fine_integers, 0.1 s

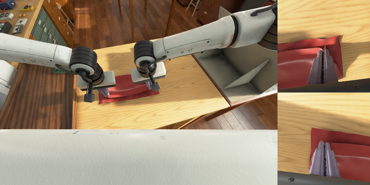R 440 -60 49, 21 -17 -96, -15 97 -20, 2. L 396 163 48, 16 6 -98, -19 98 3, 2. Base. Head 0 60. Camera 137 0 509, 50 0 -87, 0 -100 0
44013,-5998,4901,-2452,29259,-2773,207,39583,16284,4807,-2781,29575,615,205,0,0,0,14,10460

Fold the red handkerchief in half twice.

43511,-6070,4495,-2389,29222,-3122,0,39083,16174,4406,-2758,29568,742,0,0,-9,-1,14,10457
